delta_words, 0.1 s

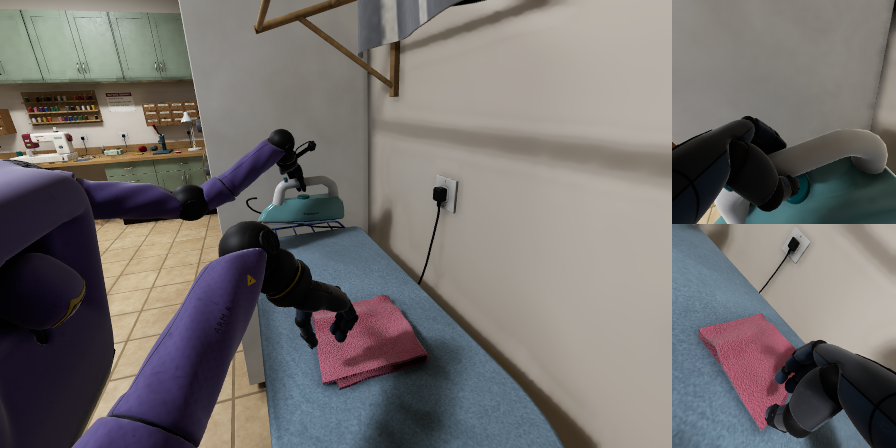R -31 339 403, -1 100 -1, 90 1 44, 26, tips 16 19 105, 26 61 106, 7 61 106. L -124 259 1027, 33 93 14, 42 -1 -91, 7, tips 16 -26 104, 26 -48 106, 7 -48 106. Camera 1295, -1 36 93, 100 4 0

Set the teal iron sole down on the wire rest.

R down 7 near 1 tipaway 0t500500500i500500501m500500501 L left 2 up 5 away 11 tipaway 0 close 7t506481494i500515491m500508496
